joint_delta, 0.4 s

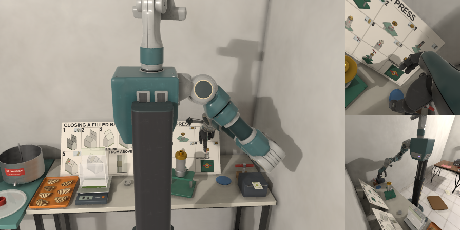R joints -18 46 -3 129 23 -68 33, 394 -260 1004, -1 -1 -100, 100 -2 -1, 66, tips 15 6 124, 24 87 125, 6 87 125, -10 41 64, -21 38 57. Torso joints 898. Base. Camera -869 -5 1688, 92 -7 -38, -7 -100 2

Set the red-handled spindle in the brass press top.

R438585578330651693381501t500500500i500500500m500500500r500500501l500500501 B500500500
